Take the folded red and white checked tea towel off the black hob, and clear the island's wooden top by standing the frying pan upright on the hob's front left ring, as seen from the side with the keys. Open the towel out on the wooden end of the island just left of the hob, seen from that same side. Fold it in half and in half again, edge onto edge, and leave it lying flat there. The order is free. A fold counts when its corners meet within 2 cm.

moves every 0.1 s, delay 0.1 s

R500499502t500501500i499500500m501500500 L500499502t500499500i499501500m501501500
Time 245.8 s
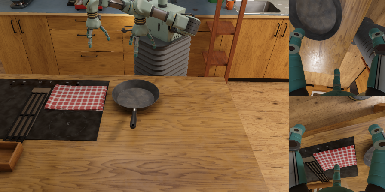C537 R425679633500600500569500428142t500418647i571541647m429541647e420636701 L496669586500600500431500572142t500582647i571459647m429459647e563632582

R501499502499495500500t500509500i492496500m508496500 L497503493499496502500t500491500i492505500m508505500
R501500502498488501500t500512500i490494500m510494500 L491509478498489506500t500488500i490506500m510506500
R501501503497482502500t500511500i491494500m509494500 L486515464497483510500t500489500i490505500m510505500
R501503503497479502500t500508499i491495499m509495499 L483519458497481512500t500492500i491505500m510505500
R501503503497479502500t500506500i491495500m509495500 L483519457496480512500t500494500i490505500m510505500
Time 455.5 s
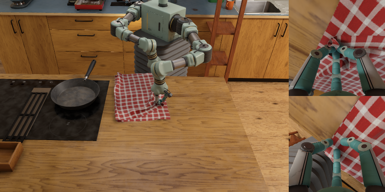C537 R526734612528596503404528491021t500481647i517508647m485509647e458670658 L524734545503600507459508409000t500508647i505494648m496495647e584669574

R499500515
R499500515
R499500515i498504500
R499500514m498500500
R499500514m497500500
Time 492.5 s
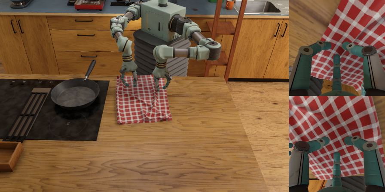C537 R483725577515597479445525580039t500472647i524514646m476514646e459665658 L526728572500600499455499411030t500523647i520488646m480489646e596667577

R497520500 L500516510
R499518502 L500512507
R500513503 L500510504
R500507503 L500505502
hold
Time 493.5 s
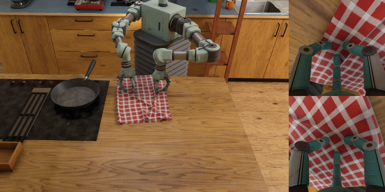C537 R480734575513597478450525583039t500472647i524513646m477513646e461671658 L526735576500600499454499411030t500523646i520489646m481489646e595670577

R498501523500501500500i500503501 L500503521500501500500
R497501532m498502501 L499503529501502500500
R497500535 L499503533i500497502
R497500536500501500500i501504501m498503501 L499503533501502500500i501496502m497498502e494501498
R497500535500502500500i501504501 L500503532
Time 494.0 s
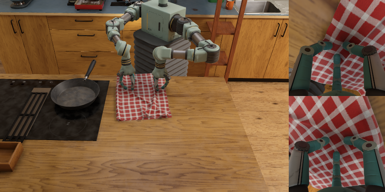C537 R480734583513597478450526583038t500472647i524512646m476512646e449671663 L525735584500600499453499412028t500523647i519491646m481490646e595671577

R497500535i501504501m498504501 L500504532i502495502m497497502
R497500535i501504501 L500504532501501499500m496497502
R497501535501501499500i501504501 L500504532501502499500i503494502m496496502
R497501535 L500504532
R497501534501502499500i502504501 L500504533501502499500i504493502m495496502
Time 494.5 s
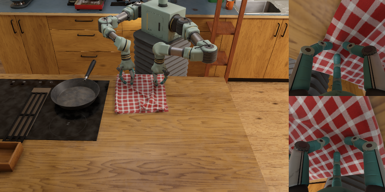C537 R478734598512597477452526584039t500472647i524514647m476514646e436670672 L525735596500600499451499413027t500523647i518491646m482490646e591671576

R497501533m497503501 L500504531m495495502
R498501524 L501504523
L501504513i503493502
Lt500499500m495495502
Li502494502
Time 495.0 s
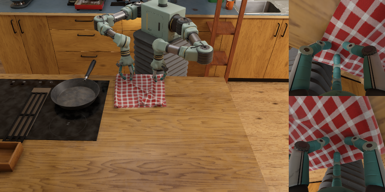C537 R477734609513597477453526585040t500472647i524514647m475514647e429670678 L524735606500600499450499414030t500523647i520489646m481489646e586672575

Rm498502501 Li502494503
R500501502500500500500 Lm495496503
hold
hold
Ri503503501m499502501 Lm496496502
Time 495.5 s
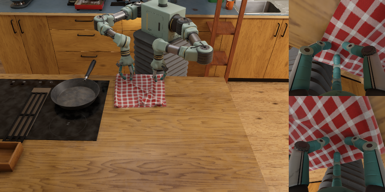C537 R477734609512597477453526585040t500472647i524514647m475515647e429670678 L524735607500600499450500414030t500523647i520488647m480489647e586672575

hold
Rm499501501
Lt500501500
R500501502
hold
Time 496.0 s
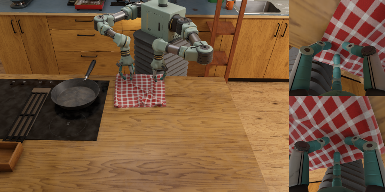C537 R477734609512597478453526585040t500472647i524514647m476514647e429670678 L524735607501600499450500414030t500523646i520489647m480489647e586672575

Lm496495502
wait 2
Lt500500501i503494502
R500500502t500497500i505504501m495503501 L501503502t500504501i506492502m493493502
R500493502t500496500i507505500m494503500 L501495502t500514500i515487501m484488501
R500484502i507505500m493504500 L502485500t500520499i520485500m479486500
R499476500500500501500i506504500 L504480496500501499500i520487499m480487499
R499474499501500502500i500499500m500500499 L507479491500501498500t500504500i507498499m495498499
R497479496503500505500i497497500m502499500 L509485485500501497500t500498500i498505499m504504499
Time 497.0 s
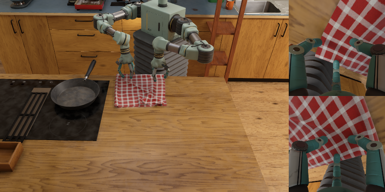C537 R477729608512597478453525585053t500468647i531519647m469518647e428667679 L525730606501600500449500414074t500542646i539474647m460475647e586670575

R494485492504500507500m503498500 L511491481500500496500i494507500m507506500
R490491488506499509500 L512496478499501495500t500498500
R488494485506499511500 L512499479499501495500
R487496483507499512500 L509503484
R487496483507499513500 L506508490500500498500
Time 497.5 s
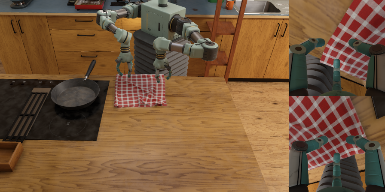C537 R473724604500599485450513586048t500468647i528516647m473516647e435659673 L530728597507600499448503415061t500538646i533481647m467481647e592667576

R487496484508499513500 L503513496
R488497484507499513500 L501515500500500499500
R487497483507499513500 L500515501
R488497484507499512500 L500513502
R491497489505500509500 L500508501
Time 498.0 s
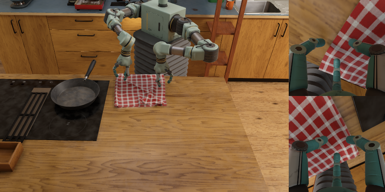C537 R467723596482598497448493585048t500468647i528516647m473516647e450654664 L531734595509600500448505415061t500538646i533481647m467481647e593669576

hold
R499499500500500502500
Lm500501501
hold
Lt500501501m499502501
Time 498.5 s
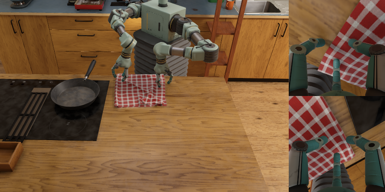C537 R465723594476597500449487585048t500468647i528516647m473516647e458654660 L531734595508600500448504414060t500537646i533481647m468480646e593670577

hold
Lt500484501m510507502
Lt500484501m512508500
L501504502t500481499m513509499
Lt500479496m514509497
Lt500479495m513509497
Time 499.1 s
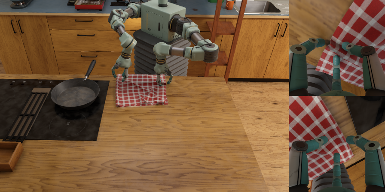C537 R465723594476597500449487585048t500468647i528516647m473516647e458654660 L531734594508600499448504414039t500519646i533481647m479487646e593670577

R500498502 Lt500482494m513509496
Lm512509496
Lm512510495
Lm512510494
Lm513511494
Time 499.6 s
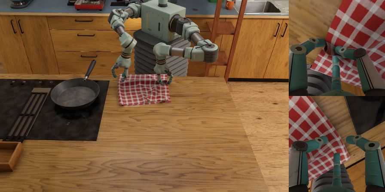C537 R465723594476597500449487585048t500468647i528516647m473516647e458653660 L531735595509600500448504414022t500504643i533481647m489491645e593670576

hold
hold
hold
hold
hold
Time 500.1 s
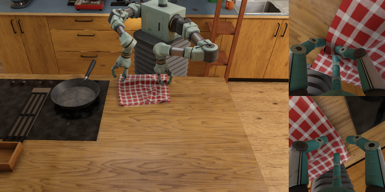C537 R465723594476597500449488585048t500468647i528516647m473516647e458653660 L531735595509600500448504414022t500505644i533481647m490491645e593670576

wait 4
R498507504500500495500t500498500i501501500m498501500
R496516506500500491500t500494500i505503500m495503500
R494522508500500489500
R494522507500500490500
R496518505t500499500
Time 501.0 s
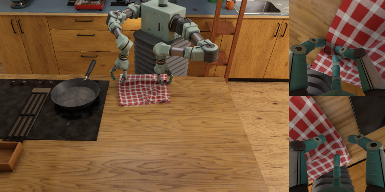C537 R464728595485599500448492585058t500463647i532518647m468518647e453657662 L531735595509600500448504414022t500505644i533481647m490491645e593670576

R499516503500500496500 Lm512510493
R500512502500500499500
R500510502
hold
hold
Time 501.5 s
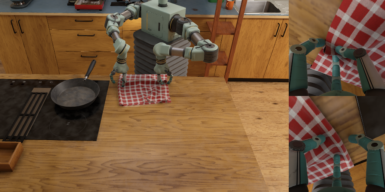C537 R463734596489599500448494585059t500463647i533519647m468519646e451662662 L531735595509600500448504415022t500505644i533481647m490491645e593670576

hold
R500503502
R500504502
Rm499500501
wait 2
Rt500516501m509495503
Rt500517501m512493500
Rt500519499m513492499
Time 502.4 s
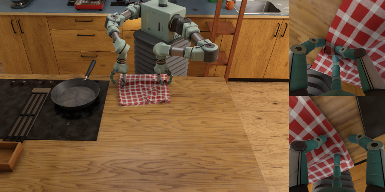C537 R464734596490600500448495585052t500470648i533519647m471518647e450663662 L531735595509600500448504414022t500505644i533481647m490492645e593670576

R498505501t500521495m514491497
Rt500522494m514491497
Rt500519494m513492497
Rm513493496
Rm514493495
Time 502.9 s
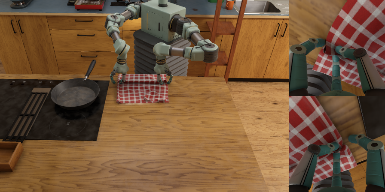C537 R464735596490599500448494585021t500498642i533519647m486508645e451663662 L531735595509600500448504415022t500505644i533481647m490492645e593670576

Rm515492494
hold
Rm515491493
hold
hold
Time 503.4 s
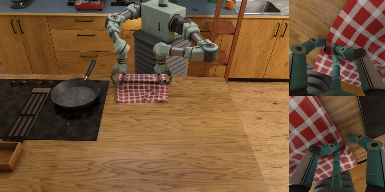C537 R464735596490599500448494585020t500498643i533519647m487507646e451663662 L531735595509600499448504414022t500505644i533481647m490492645e593670576

hold
hold
hold
hold
hold
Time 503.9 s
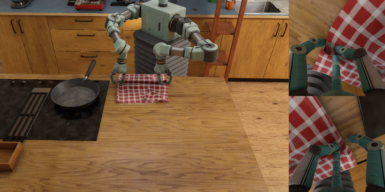C537 R464735596490599500448494585020t500498643i533519647m487507646e451663662 L531735595509600499448504415022t500505644i533481647m490492645e593670576

hold
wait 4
R499494502 L501494502
R500486503 L501487502
R501477504 L500479503
R502471506 L500473504
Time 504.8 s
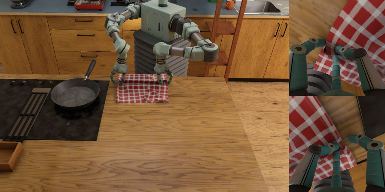C537 R464734596490599500448494585020t500497643i533519647m487506646e450662663 L531734595509600500448504415022t500505644i533481647m490492646e593669576

R502467508 L500468506
R502463508 L500465507e499482500
R503459509 L500461508
R503456510 L501457509
R502455511 L501454511
